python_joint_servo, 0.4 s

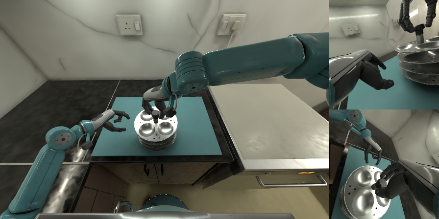R joints 113 23 -101 116 74 -52 48, 417 34 188, 0 -1 -100, 58 82 0, 35, tips 15 22 124, 24 72 125, 6 72 125. L joints 0 29 3 125 63 -53 0, 446 185 83, 22 -58 -79, -87 24 -42, 25, tips 16 -19 125, 16 -74 126, 6 -43 74. Torso joints 306. Base. Head 0 48. Camera 148 0 510, 67 0 -74, 0 -100 0
right.servo_j([1.974, 0.404, -1.761, 2.033, 1.291, -0.907, 0.834])
right.gripper.move(0.035)
right.move_thumb(0.015, 0.022, 0.124)
right.move_index(0.024, 0.072, 0.125)
right.move_middle(0.006, 0.072, 0.125)
left.servo_j([-0.001, 0.511, 0.058, 2.186, 1.095, -0.922, -0.003])
left.gripper.move(0.025)
left.move_thumb(0.016, -0.019, 0.125)
left.move_index(0.016, -0.074, 0.126)
left.move_middle(0.006, -0.043, 0.074)
torso.move(0.306)
base.move(0.000, 0.000, 0.000)
head.move(0.000, 0.837)

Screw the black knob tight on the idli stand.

right.servo_j([1.829, 0.409, -1.635, 1.772, 1.878, -0.914, -0.327])
right.move_middle(0.006, 0.071, 0.125)
left.servo_j([-0.001, 0.511, 0.059, 2.186, 1.096, -0.922, -0.003])
left.move_middle(0.006, -0.044, 0.074)
